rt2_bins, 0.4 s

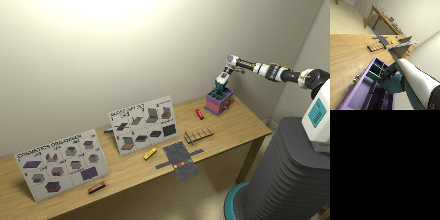R 390 -577 941, 7 8 -99, 61 79 10, 0, tips 16 40 124, 24 53 126, 7 53 125, -10 43 56, -22 41 51. Base. Camera 640 740 1981, 10 -71 -69, -99 -12 -2

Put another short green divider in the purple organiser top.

0 129 130 128 128 128 128 255 128 128 128 128 128 128 128 128 128 128 128 128 128 128 128 128 128 128
